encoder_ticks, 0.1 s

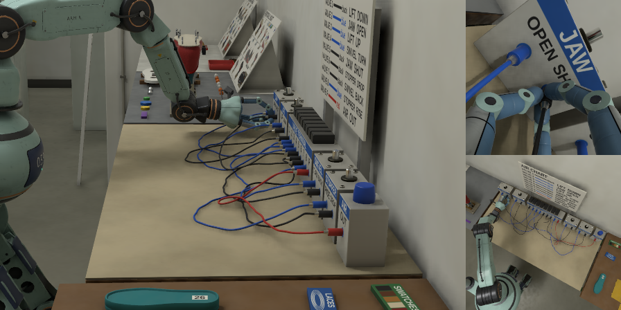R joints -40 75 69 40 -60 38, 653 420 829, 98 11 -16, 18 -86 48, 7, tips 0 -9 144, 12 4 145, -12 5 146. Torso joints 280. Base. Camera 401 -1763 1344, 7 96 -28, 100 -6 2
1589,2900,2836,2507,1370,2480,7,0,-9,144,12,4,145,-12,5,146,280,0,0,2048

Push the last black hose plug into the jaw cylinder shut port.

1587,2898,2842,2507,1368,2482,9,0,8,134,-14,-8,127,14,-9,127,280,0,0,2048
